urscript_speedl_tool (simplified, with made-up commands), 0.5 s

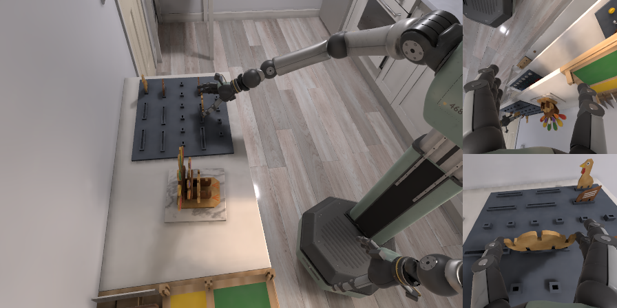R -86 863 898, -86 50 -10, -12 -1 99, 117, tips 0 -68 146, 23 78 145, 0 66 148, -23 89 140. L 357 770 193, -31 91 29, -69 0 -72, 126, tips 0 76 145, 23 -74 147, 0 -74 147, -23 -74 147. Base. Camera 954, 3 81 58, 100 -4 0

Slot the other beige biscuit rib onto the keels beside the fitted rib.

right: speedl(in_tool([0.047, -0.146, -0.044, -0.02, 0.00, 0.01]), a=5)
right: rq_move(49)
right: set_thumb([0.000, 0.000, 0.000])
right: set_index([0.000, 0.000, 0.000])
right: set_middle([0.000, 0.000, 0.000])
right: set_ring([0.000, 0.000, 0.000])
left: speedl(in_tool([0.000, 0.000, 0.000, 0.00, 0.00, 0.00]), a=5)
left: rq_move(0)
left: set_thumb([0.000, 0.000, 0.000])
left: set_index([0.000, 0.000, 0.000])
left: set_middle([0.000, 0.000, 0.000])
left: set_ring([0.000, 0.000, 0.000])
set_base([0.000, 0.000, 0.000])
